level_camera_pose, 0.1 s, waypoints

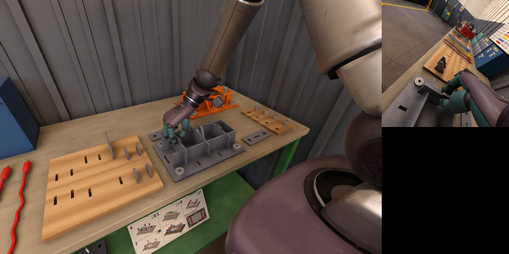R -44 377 465, -3 100 -1, -88 -3 -47, 1, tips 15 38 125, 24 54 126, 6 55 126, -10 43 56, -22 42 51. Base. Camera 434, 0 56 83, 100 -1 0
R489594366497600499412497453001t500500500i500500500m500500500r500500500l500500500 B500500500

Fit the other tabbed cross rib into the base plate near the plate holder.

R489596366497600499412497453000t503515495i498492497m500493497l501499501
